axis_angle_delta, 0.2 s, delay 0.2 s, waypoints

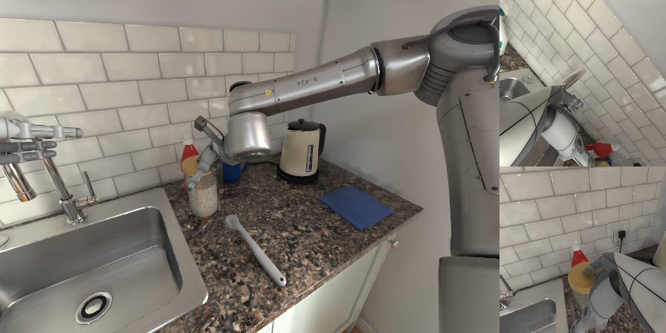R 622 -174 185, 38 56 -73, 83 -56 1, 74, tips 9 -10 133, 22 113 134, 7 47 80, -11 43 71. L 616 64 334, 46 -85 -26, -79 -52 33, 104, tips 9 10 133, 25 -112 135, 7 -113 135, -11 -113 131. Camera 128 -46 466, 75 -45 -48, -52 -86 0

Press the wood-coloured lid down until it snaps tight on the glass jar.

right position: 0.3 0.2 -0.1; rotation: 0.16 0.99 0.04 2.5; gripper: 7.1; thumb: -0.1 0.0 0.0; index: -1.0 -0.3 0.0; middle: 0.0 0.0 0.0; ring: 0.0 0.0 -0.1
left position: 0.3 -0.1 -0.1; rotation: 0.62 0.62 0.49 0.1
